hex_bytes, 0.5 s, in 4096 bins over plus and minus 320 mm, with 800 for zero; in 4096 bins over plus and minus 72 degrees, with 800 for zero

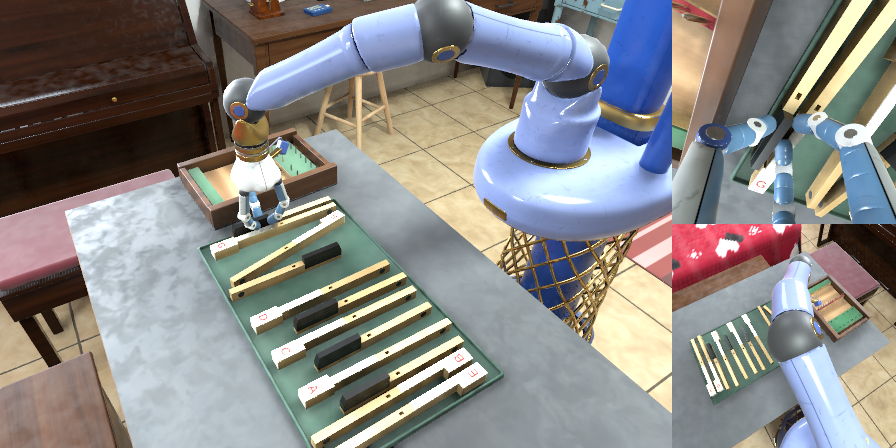R -148 634 760, 0 100 0, 51 0 -86, 20, tips 0 -17 146, 16 9 146, -16 9 146. Base. Camera 675, 0 65 76, 100 0 0

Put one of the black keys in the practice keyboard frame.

800800800800800800E788007F980280780380281E7ED802800800800
